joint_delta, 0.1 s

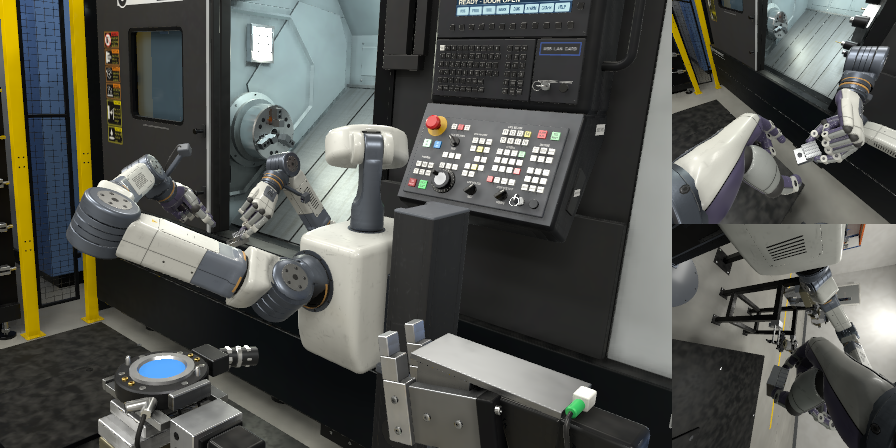R joints 70 15 -30 105 103 -98 -73, 441 15 435, 37 52 -77, -83 56 -3, 15, tips 14 27 124, 14 69 125, 6 45 62, -10 43 56, -22 42 50. L joints -43 124 61 107 151 -47 18, 466 103 481, -38 -61 -70, -86 52 1, 36, tips 15 -12 124, 15 -82 125, 6 -44 74, -10 -40 66, -22 -39 60. Torso joints 575. Camera -720 964 830, 65 -73 -24, -74 -67 5

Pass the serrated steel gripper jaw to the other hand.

R516483490483520493490485t503533486i506466486m500500500r500500500l501499501 L481504505503508516488500t500500500i500500500m500500500r500500500l500501500
